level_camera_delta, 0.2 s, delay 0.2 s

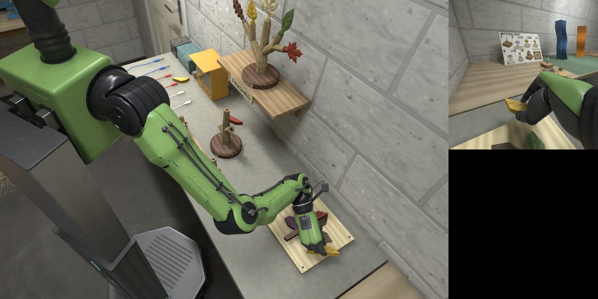R 316 898 344, 51 82 -25, -21 -17 -96, 10, tips 15 29 124, 16 62 126, 7 45 63, -10 43 55. Base. Camera 986, 0 77 64, 100 0 0

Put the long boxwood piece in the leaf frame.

R518507550514524501490t501511497i502489497r500500500 B500500500
